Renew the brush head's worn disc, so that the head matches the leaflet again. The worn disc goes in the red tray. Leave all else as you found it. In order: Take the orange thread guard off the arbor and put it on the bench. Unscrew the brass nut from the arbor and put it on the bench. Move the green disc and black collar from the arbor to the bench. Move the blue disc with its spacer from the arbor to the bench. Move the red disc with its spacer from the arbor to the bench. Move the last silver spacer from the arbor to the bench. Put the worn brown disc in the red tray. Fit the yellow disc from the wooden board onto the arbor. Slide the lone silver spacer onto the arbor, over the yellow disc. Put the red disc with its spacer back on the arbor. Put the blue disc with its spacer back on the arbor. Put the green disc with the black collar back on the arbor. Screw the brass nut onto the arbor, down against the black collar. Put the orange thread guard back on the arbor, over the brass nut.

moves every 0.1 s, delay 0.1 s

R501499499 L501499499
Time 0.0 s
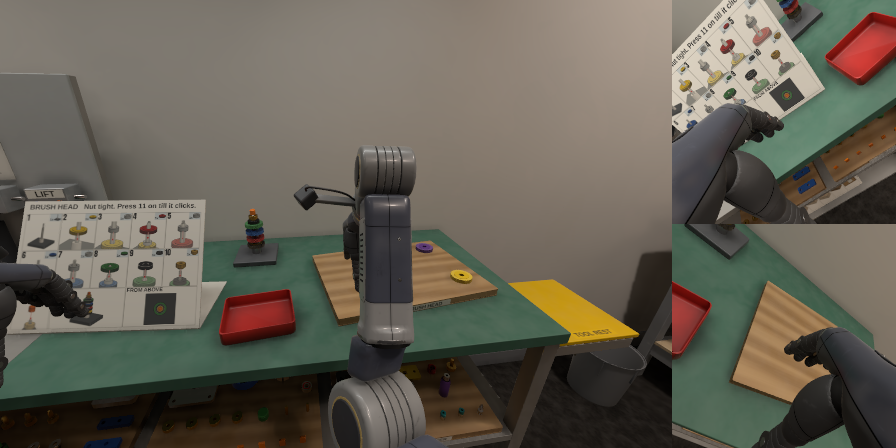C522 R509566369500600500491500600096t515488623i521606624m504606625r487607622l472604602e513582310 L406564321500600500509500400096t515512623i521394624m504394625r487393622l472396602e376574262

R501497499 L501497499
R501493499e500493500 L501492499e500493501
R502486499e500487500 L501486499e500487500
R502480499e500481500 L502480499e500482501
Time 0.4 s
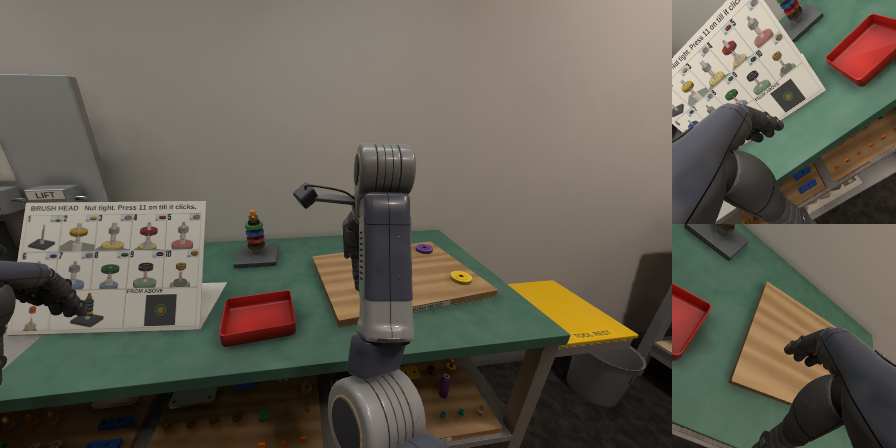C522 R509565369500600500491500600096t515488623i521606624m504606625r487607622l472604602e513583309 L406563321500600500509500400096t515512623i521394624m504394625r487393622l472396602e376574262

R501476499e501477501 L502475499e501477502
R501474499e501476501 L501474499e500476502
R501479499e500480500 L501479499e500480501
R501482499e500482500 L501481499e500482500
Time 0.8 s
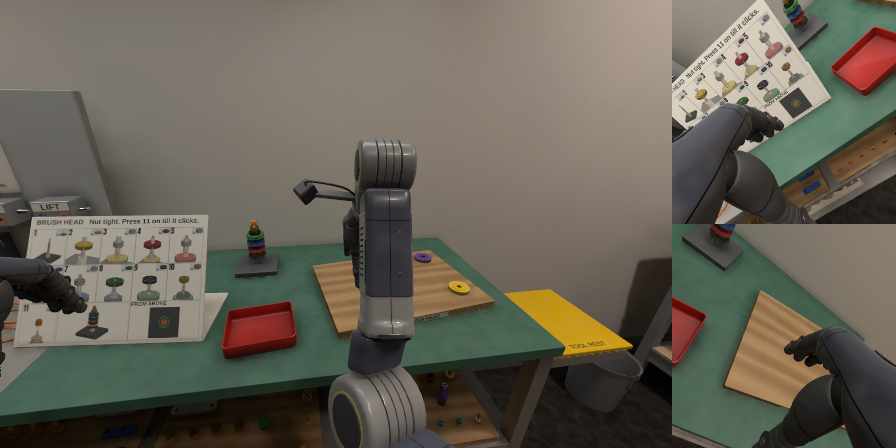C522 R509564369500600500491500600096t515488623i521606624m504606625r487607622l472604602e513580310 L406562321500600500509500400096t515512623i521394624m504394625r487393622l472396602e376572262

R501482499e500483500 L501482499e500483500
R502482499e500483500 L501482499e500484501
R502483499e500484500 L501483499e501485500
R501482499e500483500 L502482499e500483500
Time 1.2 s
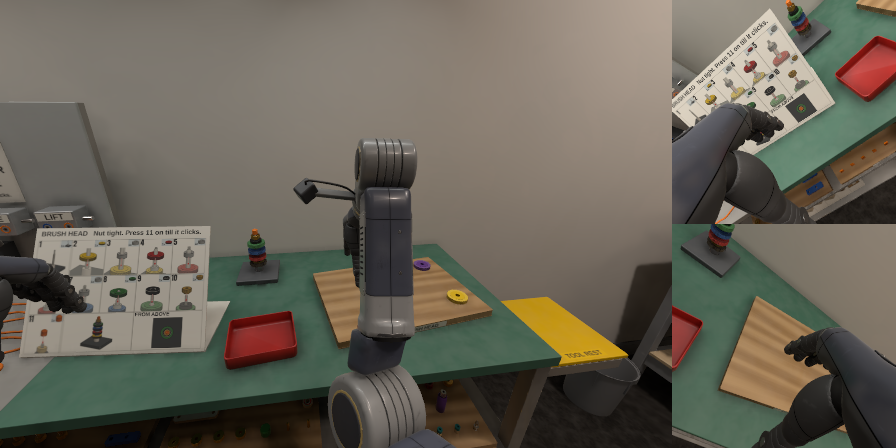C522 R509563369500600500491500600096t515488623i521606624m504606625r487607622l472604602e513581310 L406561321500600500509500400096t515512623i521394624m504394625r487393622l472396602e376573262

R501483499e500484500 L502483498e500484500
R501484498e500485500 L501484499e501486500
R501483498e500484500 L501483499e501485500
R501482499e500483500 L501481499e500482501
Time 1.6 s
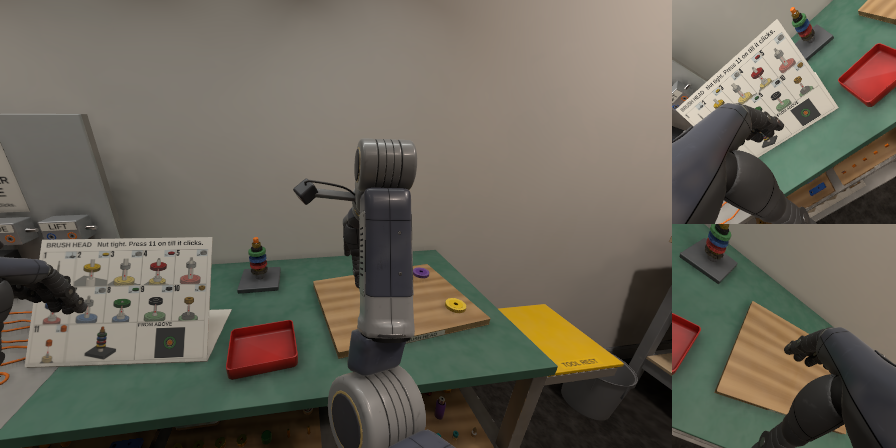C522 R509564369500600500491500600096t515488623i521606624m504606625r487607622l472604602e513580310 L406562321500600500509500400096t515512623i521394624m504394625r487393622l472396602e376572262

R501484499e500484500 L501483499e500484501
R502486499e501486500 L502485499e500486500
R502489499e501489499 L502489499e500489499
hold
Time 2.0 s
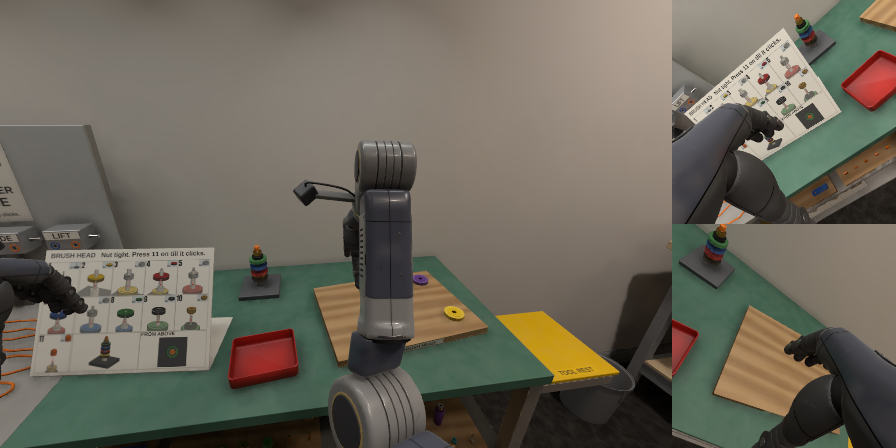C522 R509565369500600500491500600096t515488623i521606624m504606625r487607622l472604602e513582310 L407563321500600500509500400096t515512623i521394624m504394625r487393622l472396602e376573262

R501499499 L501498499
hold
L501498499
hold
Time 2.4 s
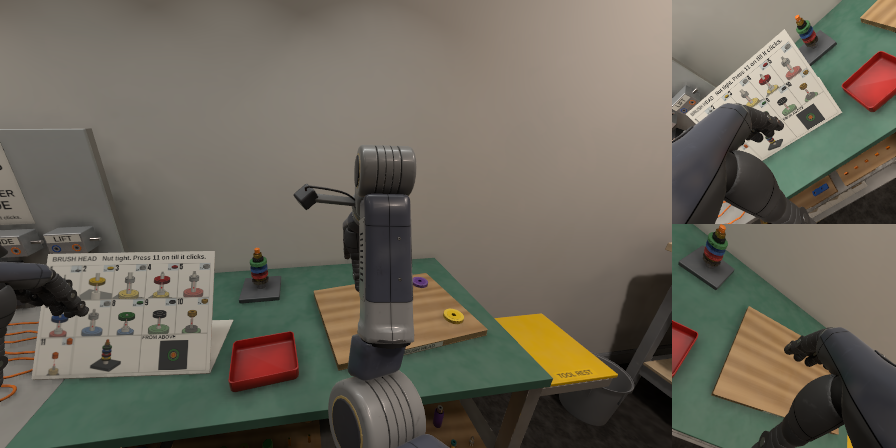C522 R509565369500600500491500600096t515488623i521606624m504606625r487607622l472604602e513582309 L406563321500600500509500400096t515512623i521394624m504394625r487393622l472396602e376574262

hold
B502499505
B505497514
B509495525
B512494535
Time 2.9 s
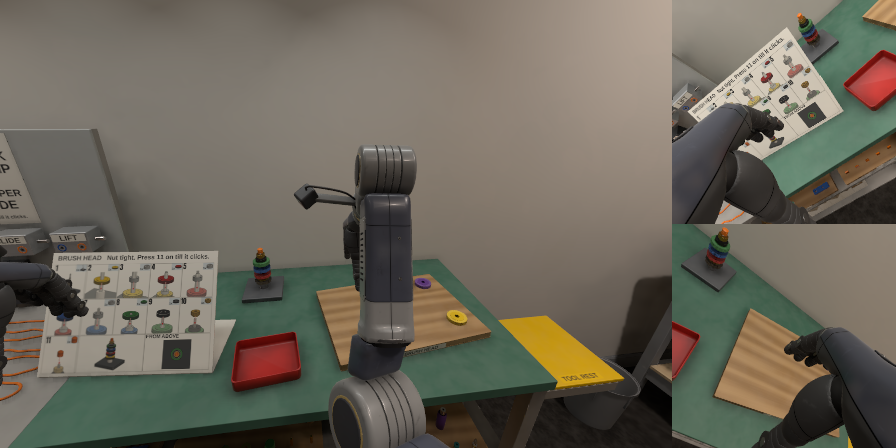C522 R509565369500600500491500600096t515488623i521606624m504606625r487607622l472604602e512582311 L406563322500600500509500400096t515512623i521394624m504394625r487393622l472396602e376574262

B516492543
B519491551
B521490559
B523489565
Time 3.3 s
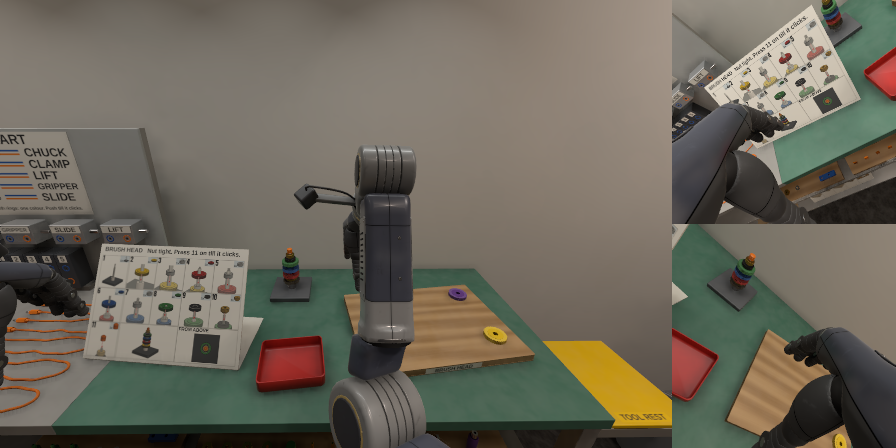C522 R509565369500600500491500600096t515488623i521606624m504606625r487607622l472604602e511582311 L406563322500600500509500400096t515512623i521394624m504394625r487393622l472396602e376574260

B525487570
B527487574
B528487576
B528487578
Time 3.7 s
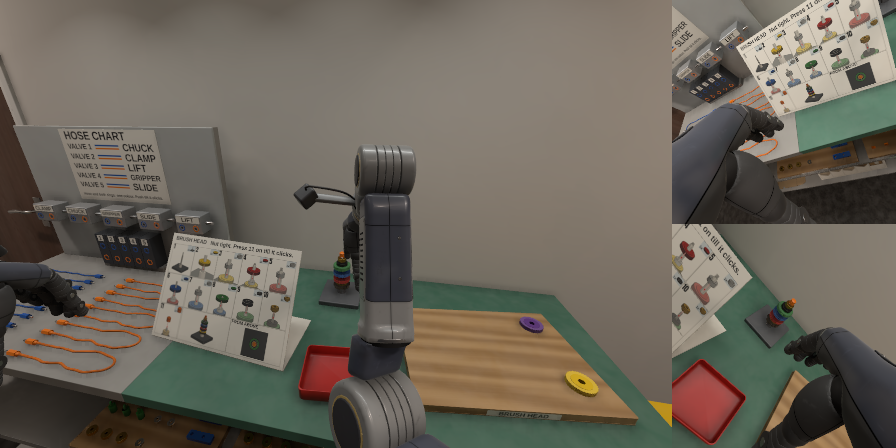C522 R509565369500600500491500600096t515488623i521606624m504606625r487607622l472604602e511582312 L406563321500600500509500400096t515512623i521394624m504394625r487393622l472396602e376574260

B528487578
B528487576
B527487573
B525488569
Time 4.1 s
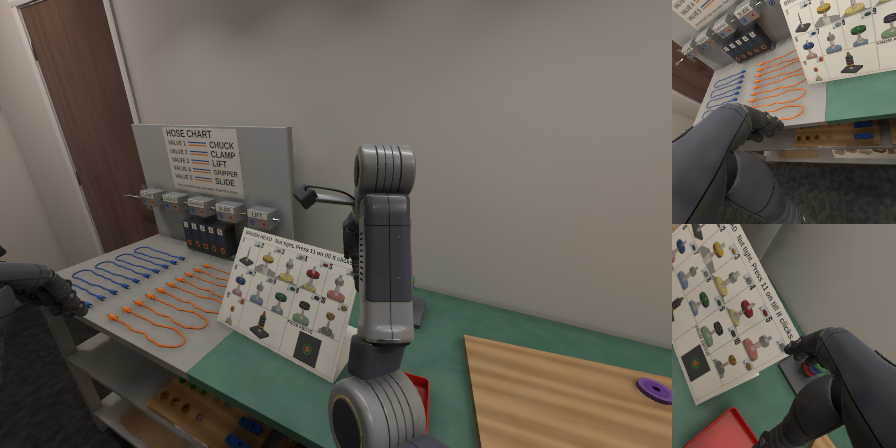C522 R509565369500600500491500600096t515488623i521606624m504606625r487607622l472604602e511582311 L406563321500600500509500400096t515512623i521394624m504394625r487393622l472396602e376574260

B523489564
B521490558
B518491551
B514492542
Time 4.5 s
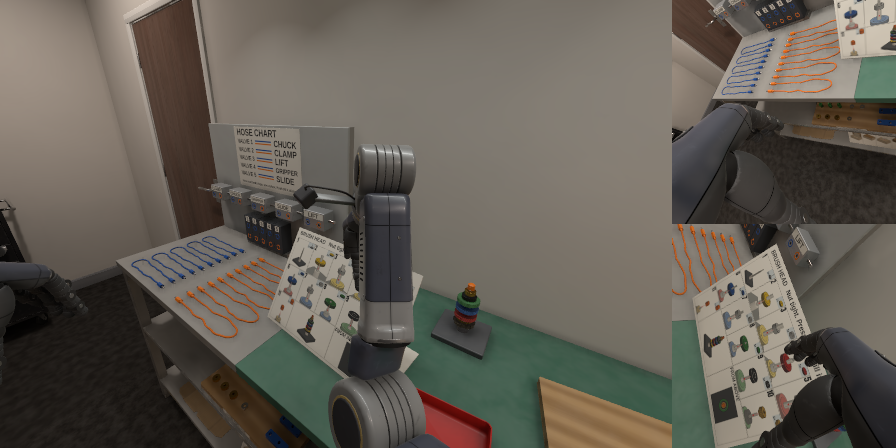C522 R509565369500600500491500600096t515488623i521606624m504606625r487607622l472604602e511582310 L406563321500600500509500400096t515512623i521394624m504394625r487393622l472396602e376574260

B511494532
B508496523
B505497513
hold
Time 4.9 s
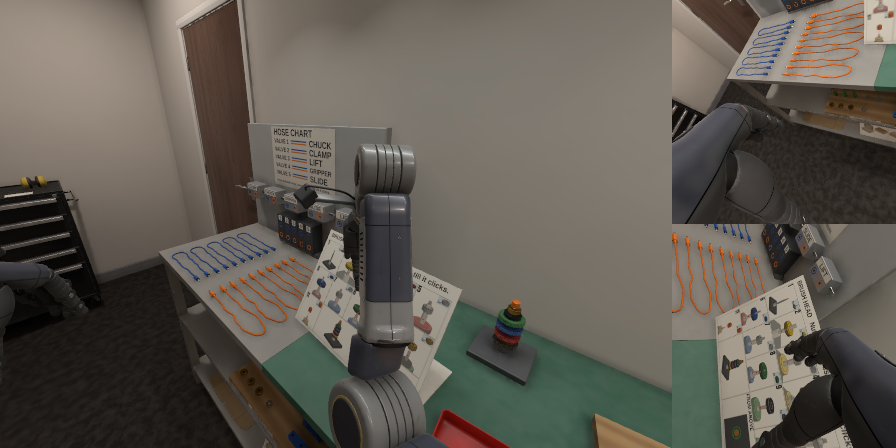C522 R509565369500600500491500600096t515488623i521606624m504606625r487607622l472604602e513582309 L406563321500600500509500400096t515512623i521394624m504394625r487393622l472396602e376574262

hold
hold
hold
hold
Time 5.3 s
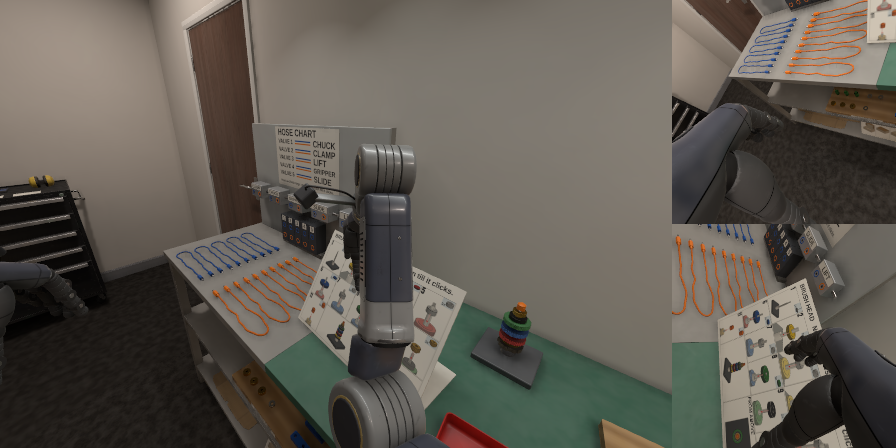C522 R509565369500600500491500600096t515488623i521606624m504606625r487607622l472604602e513582310 L406563321500600500509500400096t515512623i521394624m504394625r487393622l472396602e376573262

hold
hold
hold
hold
Ri499500500m500496500
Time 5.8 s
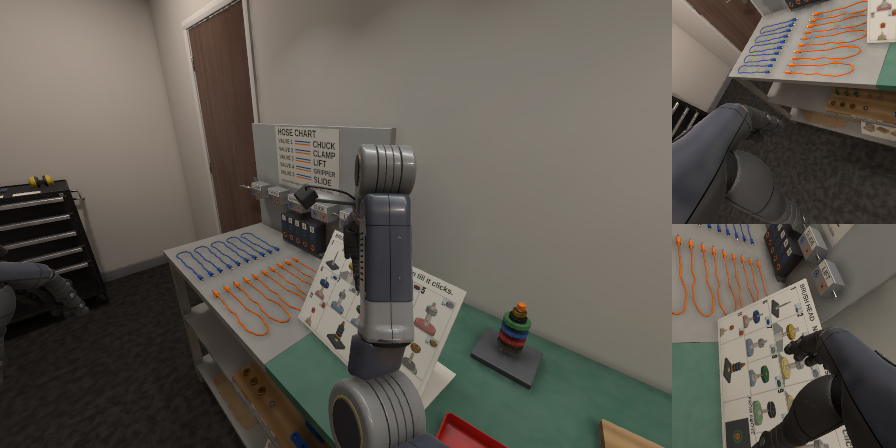C522 R509565369500600500491500600096t515488623i521606624m504606625r487607622l472604602e513582310 L406563321500600500509500400096t515512623i521394624m504394625r487393622l472396602e376573262

Ri497500500m500476497r500484501l500495502
Ri496500500m501450480r500456492l502471507
Ri495500500m502446456r502438465l506442491
Rm502467457r503453448l507442463
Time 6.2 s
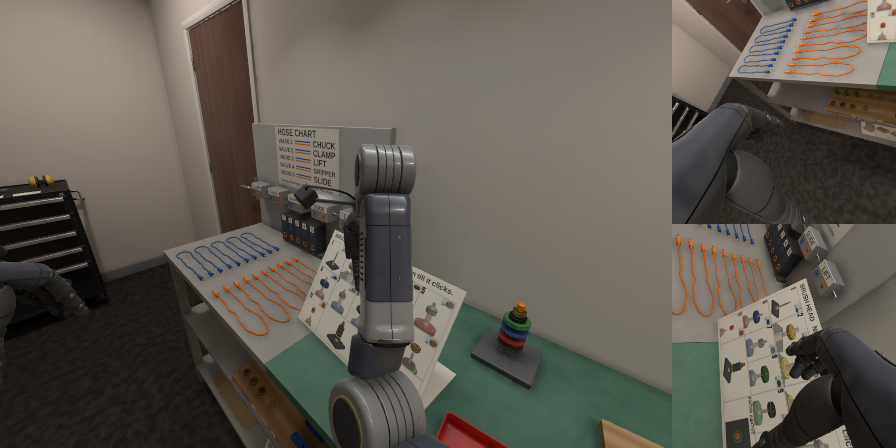C522 R509565369500600500491500600077t515488623i517605624m505555604r488560611l474571608e513582310 L406563321500600500509500400096t515512623i521394624m504394625r487393622l472396602e376573262

Rm501488475r502480458l505469455
Rm500497493r501497481l501493468
Rm500499495l500502488
Rr500500498l500500496
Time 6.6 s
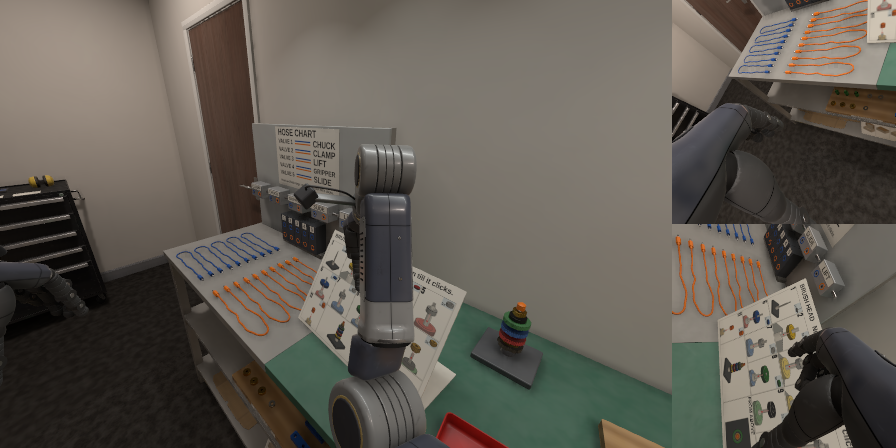C522 R509565369500600500491500600071t515488623i515605624m506543578r490539570l479539563e513582310 L406563321500600500509500400096t515512623i521394624m504394625r487393622l472396602e376573262

Rr500501496l500500498
Rr500500498
Rr500500498
hold
R506498500500501500500r500501499
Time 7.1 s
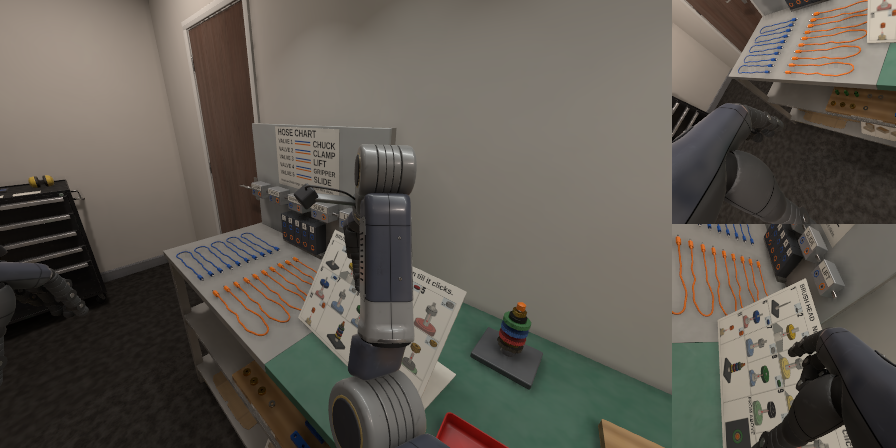C522 R509565369500600500491500600072t515488623i515605624m506544574r490540566l478539560e513582310 L406563321500600500509500400096t515512623i521394624m504394625r487393622l472396602e376573262

R514494502500503500500e501493502
R526492504500506500500t500507502i500487502e503490504
R539495507500508500500t500512502i500483502e504492504
R549500509500510500500t500511501i500485501e503493503
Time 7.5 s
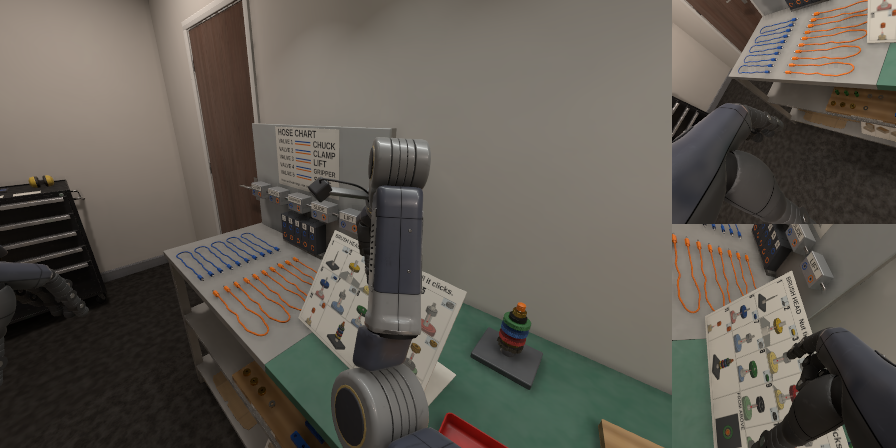C522 R520563372500600500499500600060t515494625i515594626m506544574r490540566l478539560e514579311 L406563321500600500509500400096t515512623i521394624m504394625r487393622l472396602e376573262

R551504509500511500500t500511500i500489500e499490501
R551505509501511500500t500509500i500490500e499489501
R550506509501511499500t500510500i500496500e509494506
R551506510500512499500t500510500i500496500e520499511
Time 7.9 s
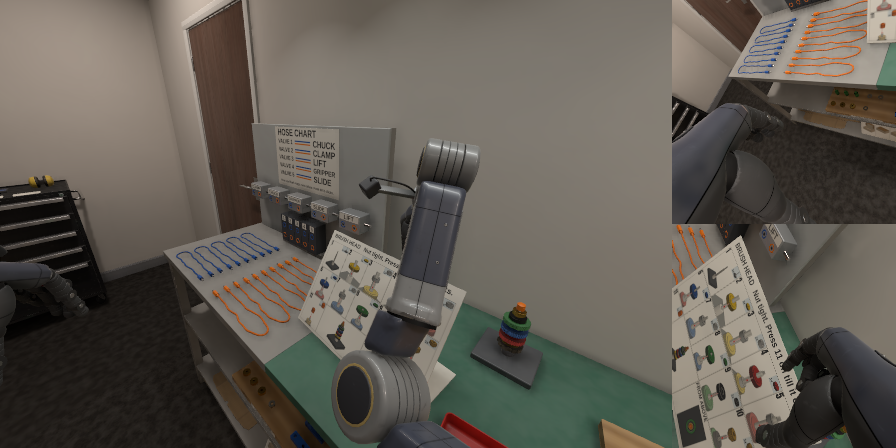C522 R542566376500600500516500599040t515507625i515581626m506544574r490540566l478539560e516575312 L406563321500600500509500400096t515512623i521394624m504394625r487393622l472396602e376574262

R552507510500512500500t500501500i500497500m500500499e524500512
R551507510501511500500t500499500i500498500m501500500e524500511
R551506509501511499500t500502500m501500500
R550506509500511500500t500502500m500500501
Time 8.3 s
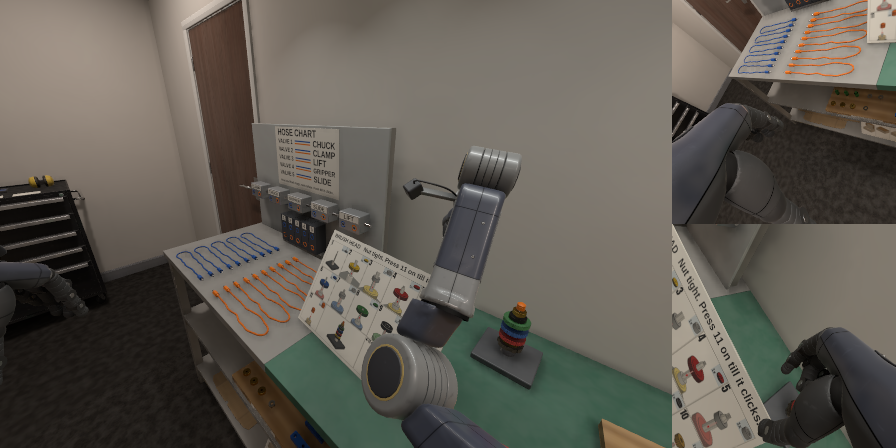C522 R562568380500600500531500595037t515510625i515579626m507544574r490540566l478539560e523575316 L406563321500600500509500400096t515512623i521394624m504394625r487393622l472396602e376573262

R550506509500511500500t500503500m499500500
R550507509501511499500i500498500
R551508510501511499500t500505499i500494499m500500497r500500498l500501498
R550510510500511500500t500502500i500501500m501500500r500500501l501500500
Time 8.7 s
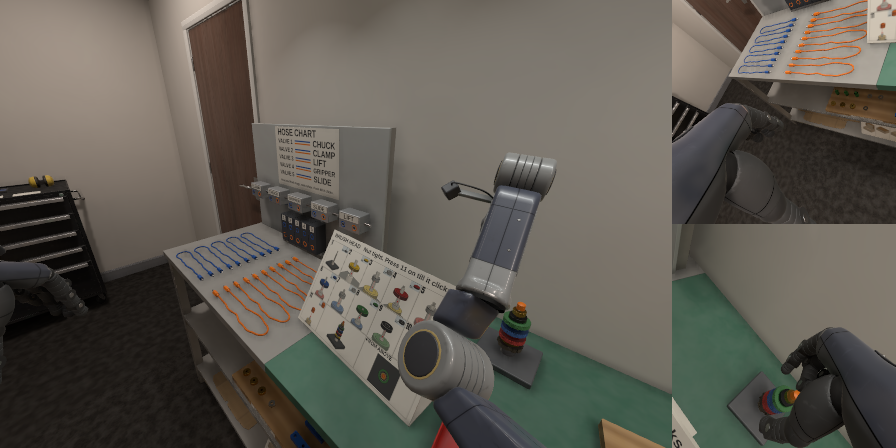C522 R587572386500600500549500587031t515514625i515577625m506544574r490540565l478539559e540573321 L406563321500600500509500400096t515512623i521394624m504394625r487393622l472396602e376573262

R549513509500511500500i500502500m500500501r500500501
R546518508501511500500t500499500l500500501
R541525507501509500500i500501500
R531530506501507499500
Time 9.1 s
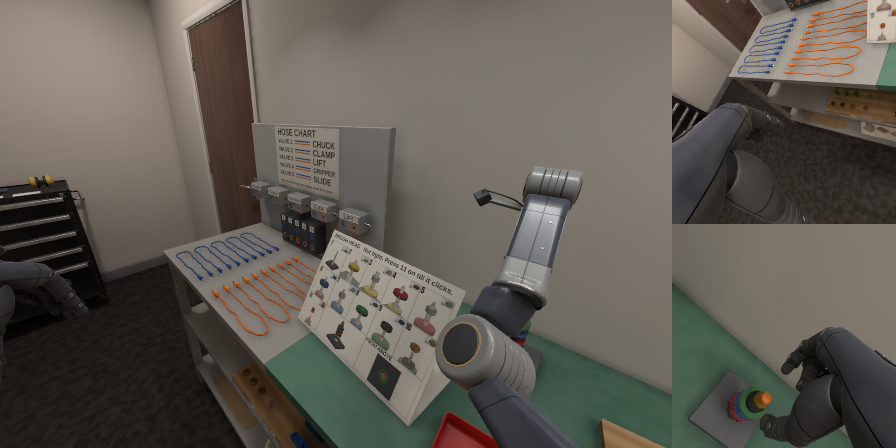C522 R607580390499600499562501579032t515515625i515579625m506544574r490540566l479539560e552574322 L406563321500600500509500400096t515512623i521394624m504394625r487393622l472396602e376573262

R518529503501504499500
R507520500
R501508499500501500500
hold
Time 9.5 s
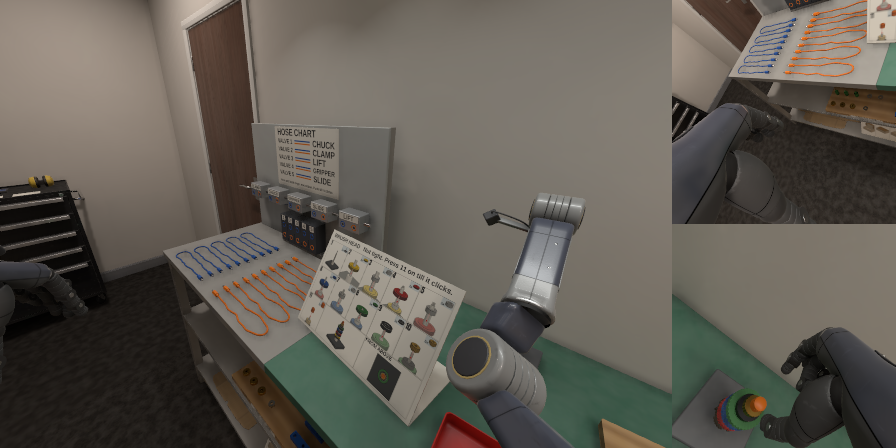C522 R612589391500600500565500576032t515514624i515579625m506544574r490540566l478539560e554579321 L406563321500600500509500400096t515512623i521394624m504394625r487393622l472396602e376573262

R500499499
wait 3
R500499498
hold
R501499498
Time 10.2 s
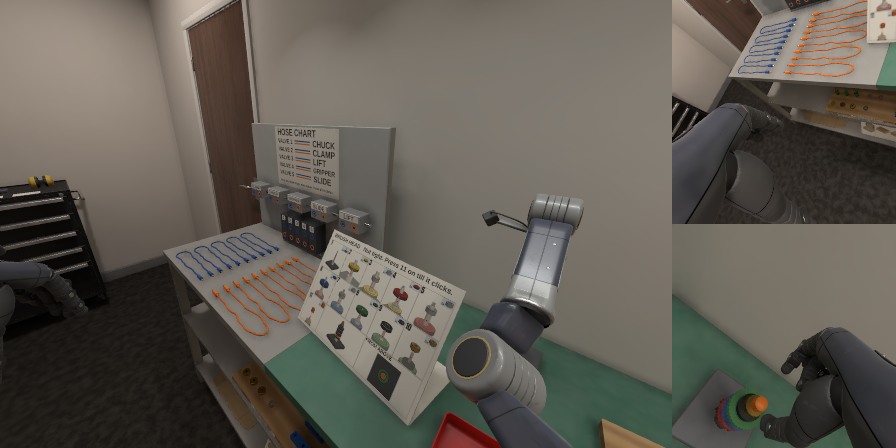C522 R612589391500600500565500576032t515514624i515579625m506544574r490540566l478539560e554580321 L406563321500600500509500400096t515512623i521394624m504394625r487393622l472396602e376573262

hold
hold
R501507496t500504500i500497500
R502516494t500507500i500493500
